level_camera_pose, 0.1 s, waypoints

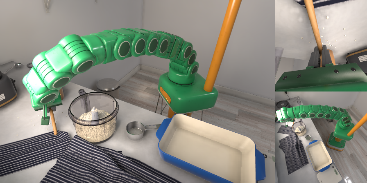R -336 503 593, -24 83 51, -90 1 -44, 11. Camera 555, 3 56 83, 100 -5 0
R416626398476583551410501456011

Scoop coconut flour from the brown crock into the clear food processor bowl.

R416619399476582551410501456000
